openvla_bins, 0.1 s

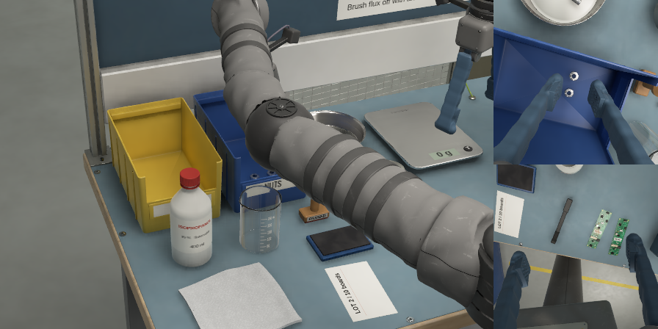R 352 -87 1288, -2 82 57, 72 -38 58, 124. L 43 -66 1526, 22 73 65, 47 50 -73, 34. Camera 925, 2 -82 -57

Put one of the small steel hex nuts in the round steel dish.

128 128 128 128 128 128 255 130 136 135 127 131 129 71
